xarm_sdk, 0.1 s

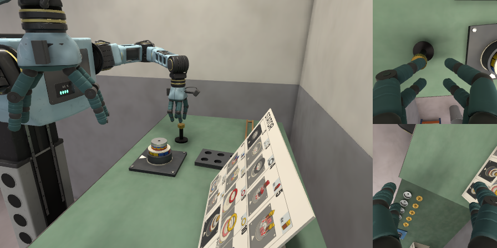R 341 -304 321, 0 0 -100, 88 47 0, 112, tips 19 -66 131, 19 66 131, -19 66 131, -19 -66 131. L 369 298 122, 0 -1 -100, -9 -100 1, 27, tips 19 22 131, 19 -22 131, -19 -22 131, -19 21 131. Base. Camera 640 -625 451, -23 91 -35, 97 25 0
right.set_servo_cartesian([341.1, -303.8, 320.8, 180.0, 0.0, 118.1])
right.set_gripper_position(850)
right.move_thumb(18.6, -65.9, 131.1)
right.move_index(18.6, 65.8, 131.2)
right.move_middle(-18.6, 65.8, 131.2)
right.move_ring(-18.6, -65.8, 131.2)
left.set_servo_cartesian([369.4, 298.3, 121.9, 179.7, 0.0, -5.0])
left.set_gripper_position(208)
left.move_thumb(18.8, 22.0, 131.2)
left.move_index(18.6, -21.5, 131.3)
left.move_middle(-18.6, -21.6, 131.3)
left.move_ring(-18.6, 21.5, 131.1)
base.move(0.0, 0.0, 0.0)

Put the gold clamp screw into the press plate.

right.set_servo_cartesian([341.0, -303.7, 320.9, 179.9, 0.0, 118.1])
right.move_thumb(18.6, -65.8, 131.2)
right.move_index(18.6, 65.7, 131.2)
right.move_middle(-18.6, 65.7, 131.2)
right.move_ring(-18.6, -65.7, 131.2)
left.set_servo_cartesian([372.0, 326.9, 114.8, 179.7, 0.1, 17.4])
left.move_thumb(18.8, 21.8, 131.6)
left.move_index(18.6, -21.8, 131.4)
left.move_middle(-18.6, -21.9, 131.6)
left.move_ring(-18.6, 21.8, 131.2)
base.move(0.0, 0.1, 0.0)
